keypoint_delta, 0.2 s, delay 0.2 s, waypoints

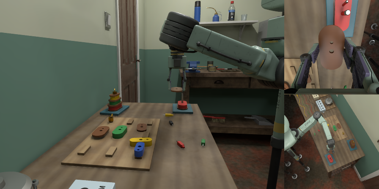R 166 163 984, 0 100 -1, 99 0 -15, 53. Base. Camera 1098, 0 20 98, 100 1 0

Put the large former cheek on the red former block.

R529494545509500500492500504 B501500500
